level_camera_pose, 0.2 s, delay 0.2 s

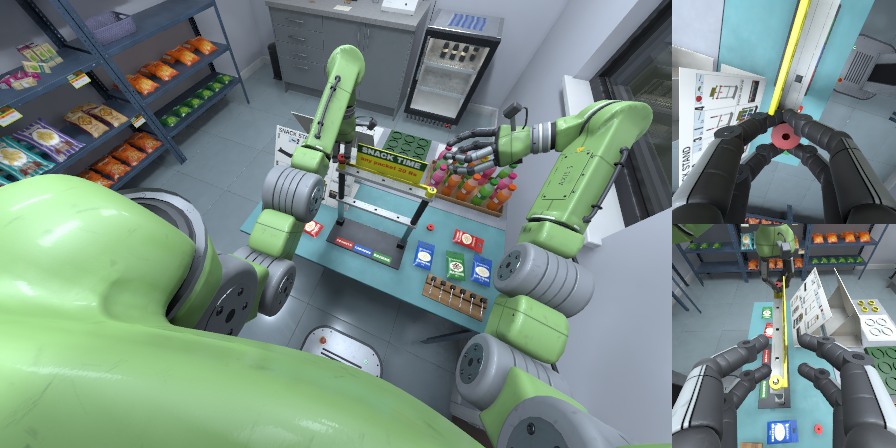R 297 399 441, -74 57 34, 41 -1 91, 30, tips 19 -23 146, 18 23 147, -18 23 147, -18 -23 147. L 19 503 547, 0 100 0, -14 0 -99, 0, tips 20 5 147, 18 -7 147, -18 -4 147, -18 10 146. Base. Camera 919, 0 86 51, 100 0 0
R574600360426557534541499591030t500500500i500500500m500500500r500500500 L505626387500600500486500401000t500500500i500500500m500500500r500500500 B500500500

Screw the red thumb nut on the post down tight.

Ri500500499r500500499 L505626387500600500445500416000t498490495i500517492m500516492r500486494
